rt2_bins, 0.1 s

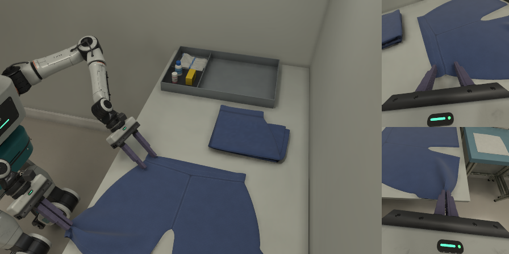R 485 -203 65, 68 -5 -73, -7 -100 0, 4. L 616 149 19, 70 -18 -70, -25 -97 -1, 56. Base. Camera 997 -635 1009, -19 70 -69, 96 26 1

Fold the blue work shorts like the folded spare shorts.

0 128 128 128 128 128 128 245 128 128 128 128 128 128 163 128 128 128
